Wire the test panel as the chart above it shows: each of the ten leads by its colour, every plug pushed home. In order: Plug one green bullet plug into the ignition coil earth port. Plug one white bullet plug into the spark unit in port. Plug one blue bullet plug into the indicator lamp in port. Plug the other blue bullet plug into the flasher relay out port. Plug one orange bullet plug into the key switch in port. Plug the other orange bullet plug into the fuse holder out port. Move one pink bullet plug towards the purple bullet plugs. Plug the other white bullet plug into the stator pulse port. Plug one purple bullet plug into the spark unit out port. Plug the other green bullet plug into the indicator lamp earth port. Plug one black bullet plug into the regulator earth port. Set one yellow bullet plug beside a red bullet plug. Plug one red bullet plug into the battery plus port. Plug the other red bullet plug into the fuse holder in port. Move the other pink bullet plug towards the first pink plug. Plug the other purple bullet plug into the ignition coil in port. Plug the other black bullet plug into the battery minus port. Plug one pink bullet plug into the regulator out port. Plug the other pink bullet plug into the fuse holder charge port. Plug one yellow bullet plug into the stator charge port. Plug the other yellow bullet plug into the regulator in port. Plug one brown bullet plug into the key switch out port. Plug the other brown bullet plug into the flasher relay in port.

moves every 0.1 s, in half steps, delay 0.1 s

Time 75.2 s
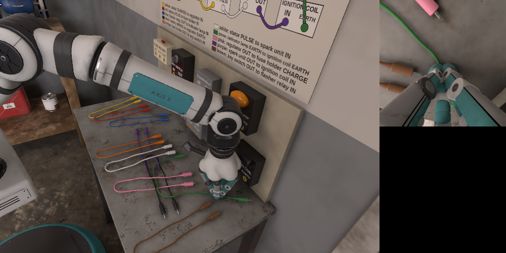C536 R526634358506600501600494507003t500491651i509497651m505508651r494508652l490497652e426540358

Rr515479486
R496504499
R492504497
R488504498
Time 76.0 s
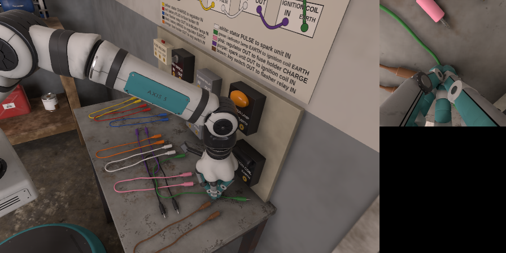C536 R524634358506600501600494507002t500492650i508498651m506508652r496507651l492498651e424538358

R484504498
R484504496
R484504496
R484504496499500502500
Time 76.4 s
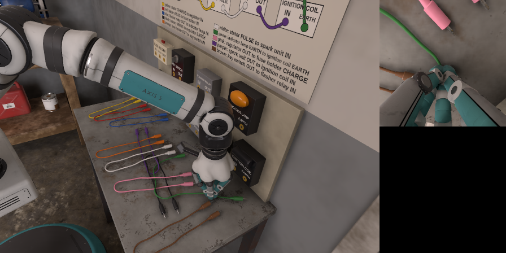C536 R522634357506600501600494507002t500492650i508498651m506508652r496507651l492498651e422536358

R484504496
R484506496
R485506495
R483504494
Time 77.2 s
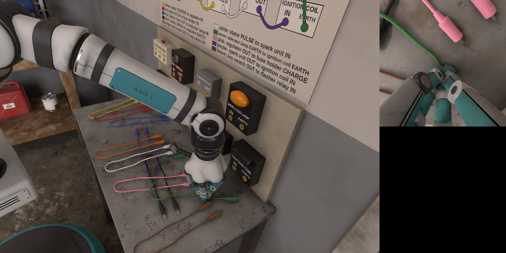C536 R517634356506600501600494507002t500492650i508498651m506508652r496507651l492498651e419533358

R482504496
R484504496
R484504496
R484504496
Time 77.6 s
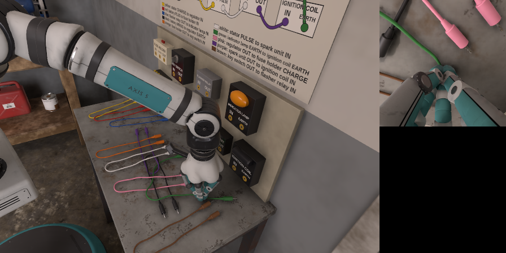C536 R515634356506600501600494507002t500492650i508498651m506508652r496507651l492498651e417532357

R484504496
R482504496
R482502496
R485502495
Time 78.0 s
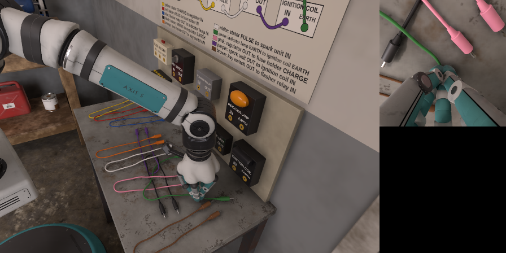C536 R512634356506600501600494507002t500492650i508498651m506508652r496507651l492498651e415530357

hold
R492502497
hold
hold
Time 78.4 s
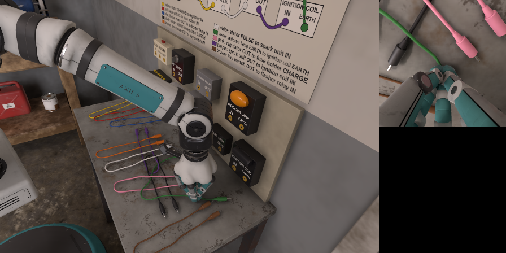C536 R511634355506600501600494507002t500492650i508498651m506508652r496507651l492498651e414530357

hold
R496498499t500517490i478506488m485480487r513482488l522507487
R496492499t500505495i491502494m493491493r505492494l510503494
R498482499t500489497i510496498m505507497r493508498l491497498
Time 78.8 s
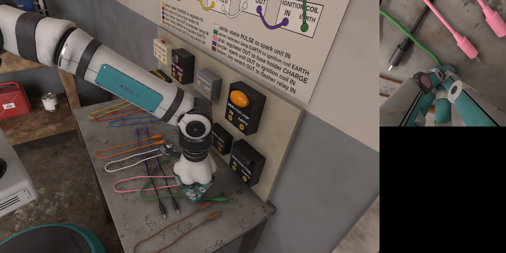C536 R510634355505600501600495507002t500492650i508498651m506508652r496507651l492497651e414529357

R498474499t500482498i517494496m510514495r489515496l482495496
R497472501t500483499i521494498m510514496r487518498l482495496
R498472499t500490499i513496498r492511498l487496498
R505476498499504502500i506498499r496505499
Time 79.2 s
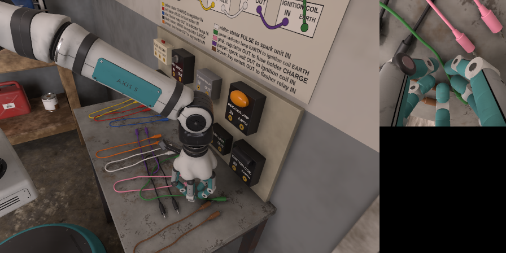C536 R510630355505600500600495507029t500475648i521493648m513517647r487518647l480493647e413528357

R511478498499506504500
R513480498499508504500
R515480501501510504500
R515480501501508504500
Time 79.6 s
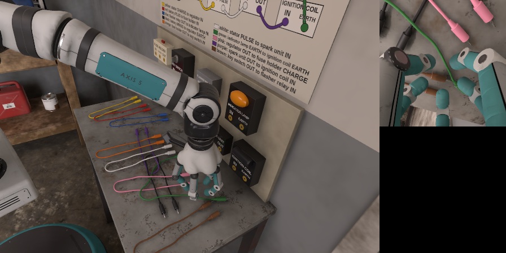C536 R512625355503600500600497503040t500472647i526491647m517523647r484522646l474491647e414529357

R513482500501508504500
R509486499499506502500
R505490498
R502494501500502500500
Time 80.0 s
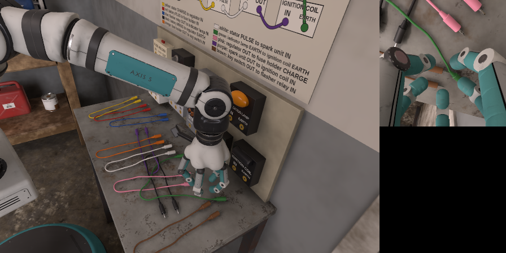C536 R515622355500600500600500497040t500472647i526491647m517523647r483523647l473491647e417532357

hold
R498498499
hold
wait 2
R503504499500496500500t500501499i499501499m498498499r501499499l502501499
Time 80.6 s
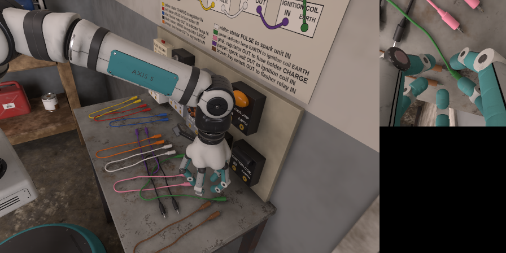C536 R516621355500600500600500496040t500472647i526491647m517523647r483523647l473491647e418532357

R508512496500492500500t500505498i494502497m496494497r504495497l507502497
R515518495500488500500t500501500i499500500m499498500r501499500l502500500
R520522497501486498500t500501500i499500500m499498500r501499500l502500500
R523526495503484499500t500504498i494502498m496495497r503495498l506502497
